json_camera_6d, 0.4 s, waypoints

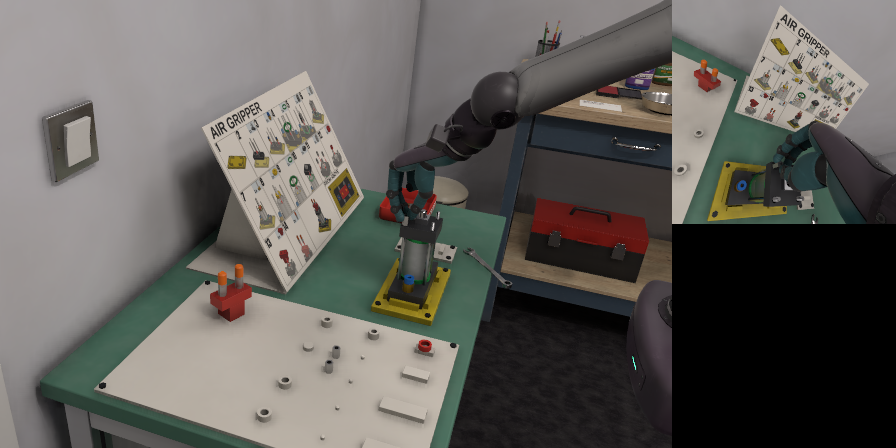R 114 -16 1010, -6 89 45, -75 -34 57, 0, tips 8 45 122, 25 55 125, 6 52 124, -10 43 56, -22 42 51. Base. Camera 588, 6 -89 -46
{"arm": {"position": [0.114, -0.016, 1.010], "rotation": [-0.662, 0.303, -0.685, -0.747, -0.337, 0.573], "gripper": 0.000, "thumb": [0.008, 0.045, 0.122], "index": [0.025, 0.055, 0.125], "middle": [0.006, 0.052, 0.124], "ring": [-0.010, 0.043, 0.056], "little": [-0.022, 0.042, 0.051]}, "base": [0.000, 0.000, 0.000]}

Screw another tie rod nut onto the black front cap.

{"arm": {"position": [0.112, -0.016, 1.010], "rotation": [-0.934, 0.116, -0.337, -0.352, -0.446, 0.823], "gripper": 0.000, "thumb": [0.015, 0.051, 0.120], "index": [0.022, 0.050, 0.124], "middle": [0.005, 0.048, 0.122], "ring": [-0.010, 0.043, 0.056], "little": [-0.021, 0.042, 0.051]}, "base": [0.000, 0.000, 0.000]}
